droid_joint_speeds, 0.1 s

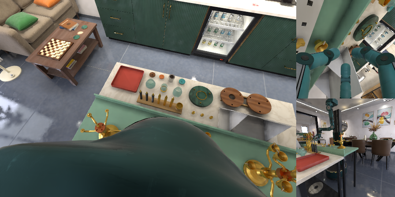R joints 59 -12 102 4 -79 -53, 328 -232 904, 76 -16 -63, 64 1 76, 25, tips 0 -21 152, 18 10 153, -18 10 152. Torso joints 844. Base. Camera 91 18 1719, 44 13 -89, 28 -96 0

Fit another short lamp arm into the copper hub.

[0.40, 0.07, -0.18, 0.07, 0.41, -1.02, 0.83, 0.000, 0.000, 0.000, 0.000, 0.000, 0.000, 0.000, 0.000, 0.000, 0.000, 0.000, 0.000, 0.00]
